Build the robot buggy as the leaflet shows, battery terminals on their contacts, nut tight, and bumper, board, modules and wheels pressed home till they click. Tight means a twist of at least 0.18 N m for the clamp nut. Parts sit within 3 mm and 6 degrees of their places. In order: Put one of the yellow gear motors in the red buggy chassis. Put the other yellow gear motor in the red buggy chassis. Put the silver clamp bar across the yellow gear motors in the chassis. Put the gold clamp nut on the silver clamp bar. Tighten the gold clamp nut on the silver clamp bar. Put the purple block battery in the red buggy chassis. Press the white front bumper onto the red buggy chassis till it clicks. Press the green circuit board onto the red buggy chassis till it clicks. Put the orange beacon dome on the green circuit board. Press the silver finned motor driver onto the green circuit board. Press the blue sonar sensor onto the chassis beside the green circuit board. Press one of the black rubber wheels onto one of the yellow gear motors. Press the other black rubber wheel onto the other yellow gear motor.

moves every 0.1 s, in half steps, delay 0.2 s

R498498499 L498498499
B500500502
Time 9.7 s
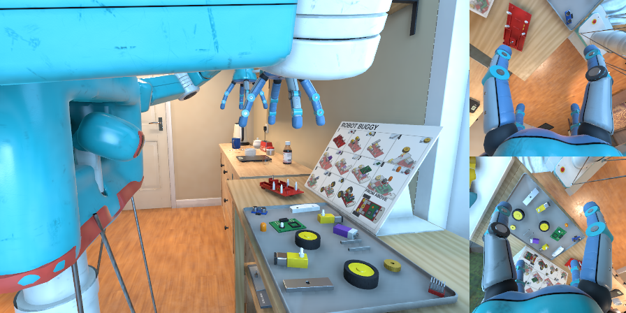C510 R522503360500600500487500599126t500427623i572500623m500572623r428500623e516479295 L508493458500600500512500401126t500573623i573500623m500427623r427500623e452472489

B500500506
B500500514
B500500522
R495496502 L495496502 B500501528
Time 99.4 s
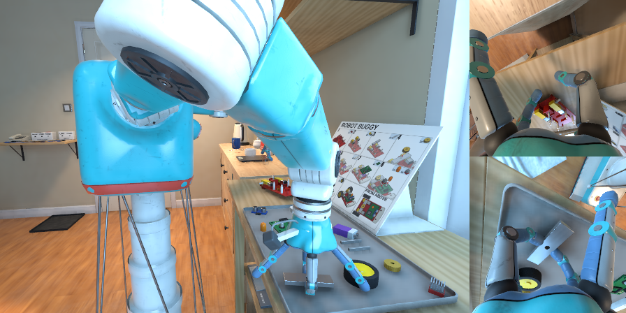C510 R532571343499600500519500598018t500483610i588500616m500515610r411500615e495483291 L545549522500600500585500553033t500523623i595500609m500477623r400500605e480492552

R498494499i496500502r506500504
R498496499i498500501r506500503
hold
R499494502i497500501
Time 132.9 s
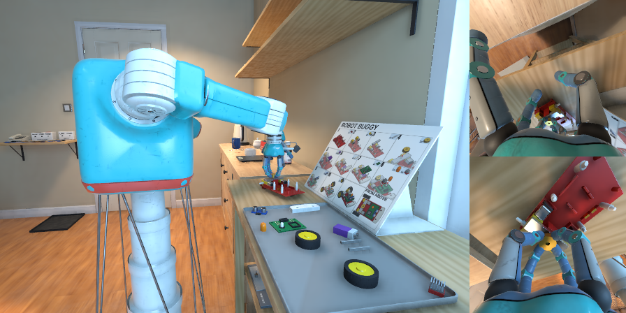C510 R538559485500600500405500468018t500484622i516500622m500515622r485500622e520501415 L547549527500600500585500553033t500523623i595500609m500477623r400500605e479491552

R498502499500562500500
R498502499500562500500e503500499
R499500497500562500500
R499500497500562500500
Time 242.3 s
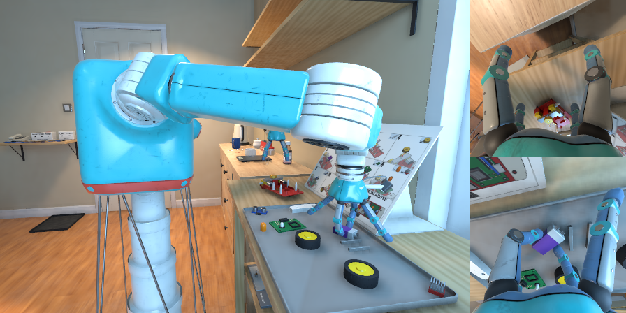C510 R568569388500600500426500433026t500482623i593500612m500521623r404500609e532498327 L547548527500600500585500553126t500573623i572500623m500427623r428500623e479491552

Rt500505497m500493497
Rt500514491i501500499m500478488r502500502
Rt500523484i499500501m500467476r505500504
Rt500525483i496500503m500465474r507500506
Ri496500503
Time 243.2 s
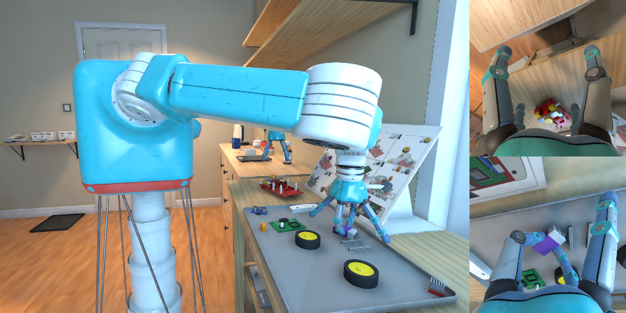C510 R568569388500600500426500433020t500485622i587500616m500518622r411500615e532498327 L547548527500600500585500553126t500573623i572500623m500427623r428500623e479491552

Ri494500503r502500501
Ri494500503r504500502
Ri494500503r505500503
hold
R498494499r505500502
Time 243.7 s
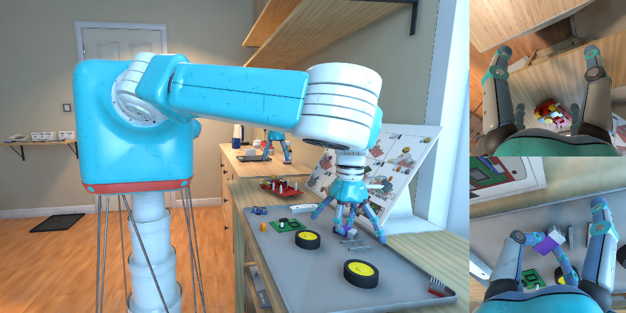C510 R568569388500600500426500433020t500485622i579500620m500518622r417500618e532498327 L547548527500600500585500553126t500573623i572500623m500427623r428500623e479491552

R498490499
R498486499
R497482501r503500501
R497480501
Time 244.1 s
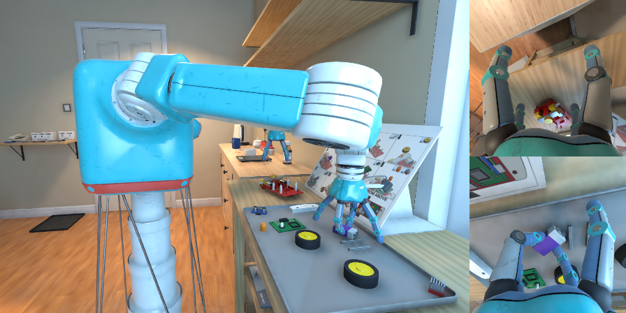C510 R568568388500600500426500433020t500485622i576500622m500518622r423500621e532497327 L547548527500600500585500553126t500573623i572500623m500427623r428500623e479491552

R498478499
R498480499
R498484499
R500488500
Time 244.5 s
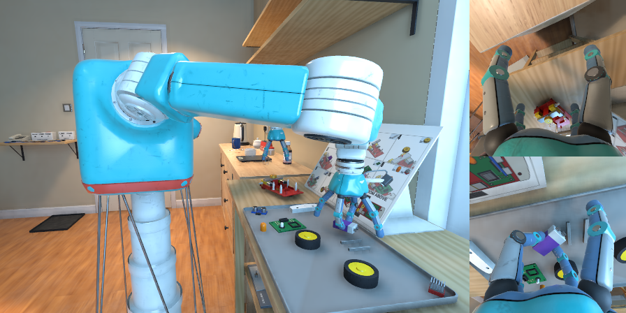C510 R568564388500600500426500433020t500485622i575500622m500518622r425500622e532496326 L547548527500600500585500553126t500573623i572500623m500427623r428500623e479491552

R500492500
hold
hold
Rt500523484i512500493r487500493
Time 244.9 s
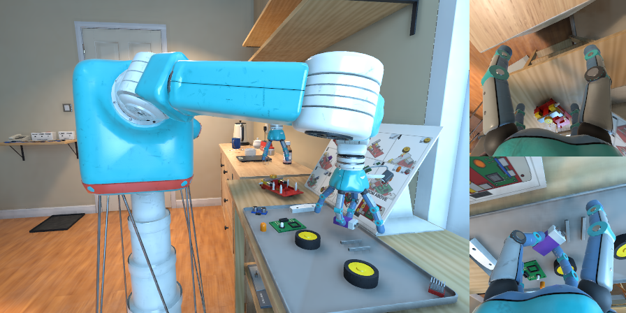C510 R568563388500600500426500433020t500485622i575500622m500518622r425500622e532495326 L547548527500600500585500553126t500573623i572500623m500427623r428500623e479491552

R498496499i515500491r485500491
Ri515500491r485500491
Ri514500490r486500490
Ri511500491r489500491
hold
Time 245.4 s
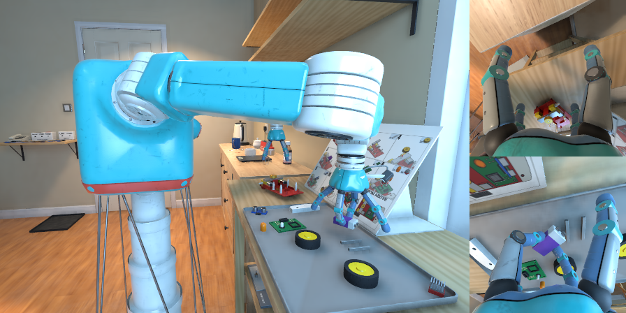C510 R568563388500600500426500433020t500485622i589500614m500519622r411500614e532495326 L547548527500600500585500553126t500573623i572500623m500427623r428500623e479491552

hold
hold
hold
R496490509500506500500
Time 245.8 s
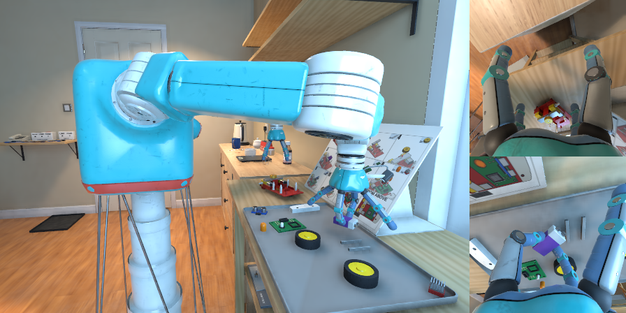C510 R568563388500600500426500433020t500485622i598500606m500519622r402500607e532495326 L547548527500600500585500553126t500573623i572500623m500427623r428500623e479491552

R492480521500512500500
R490470531500520500500
R488466539500526500500
R486464547500530500500
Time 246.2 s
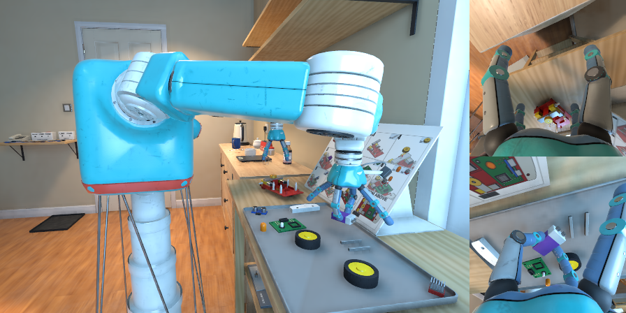C510 R567559392500600500420500439020t500485622i599500606m500519622r402500607e533494328 L547548527500600500585500553126t500573623i572500623m500427623r428500623e479491552

R485468548500532500500
R483480548500532500500
R483492543500534500500
R485496544500534500500
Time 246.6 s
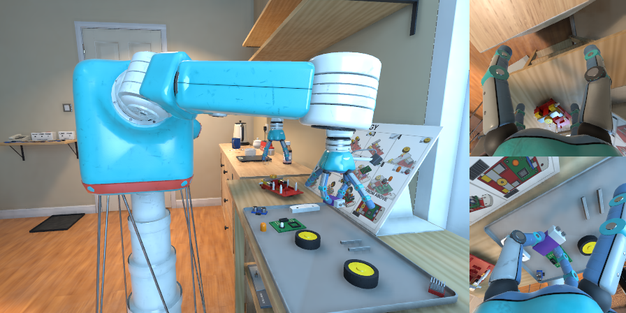C510 R564553402500600500408500460020t500485622i599500606m500519622r402500607e536493336 L547548527500600500585500553126t500573623i572500623m500427623r428500623e479491552

R487496545500534500500
R487494545500534500500
R485494544500534500500
R486496542502532501500e507500535
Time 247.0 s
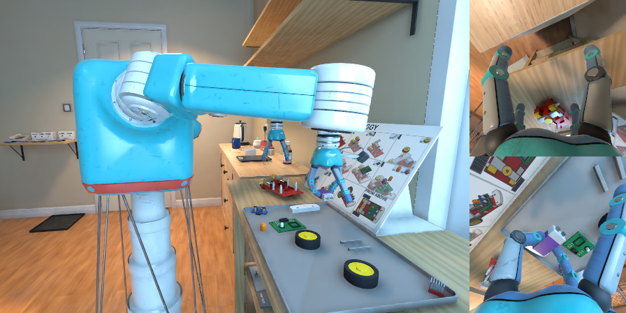C510 R561553412499600500401499486020t500485622i599500606m500519622r402500607e539495344 L547548527500600500585500553126t500573623i572500623m500427623r428500623e479491552

R486496542503532499500
R486498542500534500500
R485498544500534500500
R485496544500534500500
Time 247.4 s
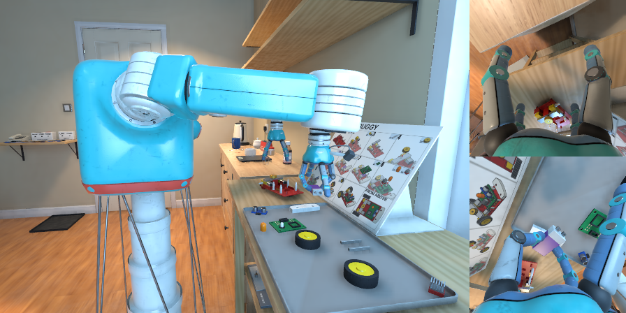C510 R559553422499600500401499511020t500485622i599500606m500519622r402500607e540495352 L547548527500600500585500553126t500573623i572500623m500427623r428500623e479491552

R484494546500534500500
R484496546500534500500
R483496548502534501500
R485496544503532499500
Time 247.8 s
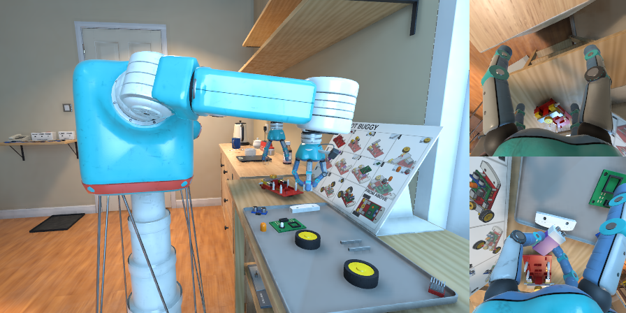C510 R556553432499600500407499537020t500485622i599500606m500519622r402500607e541497361 L547548527500600500585500553126t500573623i572500623m500427623r428500623e479491552

R486496542501532498500
R487496545500534500500
R487496545500534500500
R486496542502534501500
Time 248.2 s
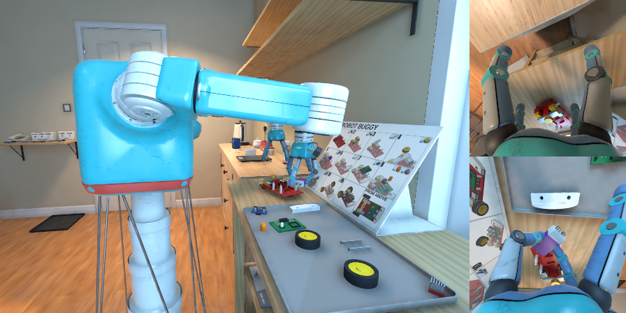C510 R553553442499600501419499559020t500485622i599500606m500519622r402500607e541498370 L547548527500600500585500553126t500573623i572500623m500427623r428500623e479491552

R484494541502534501500
R484494541500534500500
R486496542500534500500
R485496544500532500500
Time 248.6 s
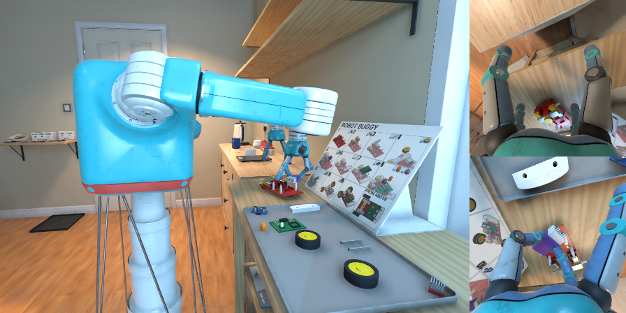C510 R551552452499600502438498578020t500485622i599500606m500519622r402500607e539498380 L547548527500600500585500553126t500573623i572500623m500427623r428500623e479491552

R484496546501530498500
R486506547501518498500e484498546
R486516542
R489514532
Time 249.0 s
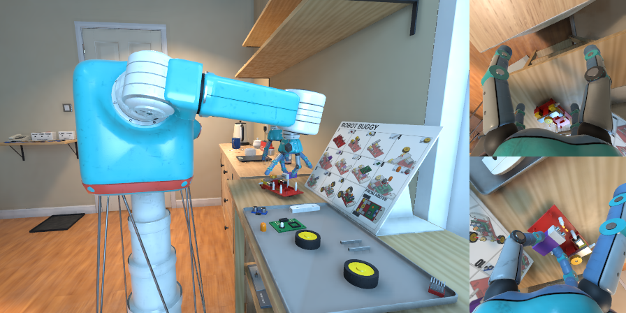C510 R548553462500600502455498589020t500485622i599500606m500519622r402500607e536498390 L547548527500600500585500553126t500573623i572500623m500427623r428500623e479491552

R492508521
R495502511
hold
R498498499
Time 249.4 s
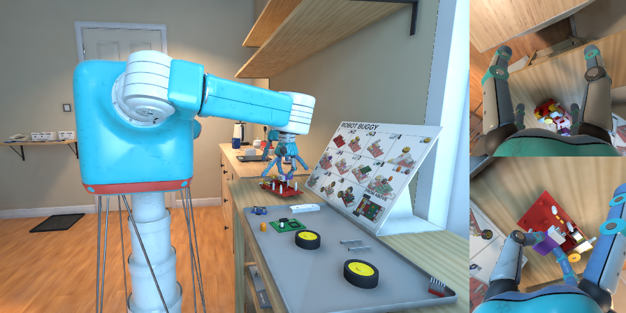C510 R547556467500600502455498589020t500485622i599500606m500519622r402500607e534499395 L547548527500600500585500553126t500573623i572500623m500427623r428500623e479491552

hold
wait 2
R498498499
R500502500
R500506500500502500500
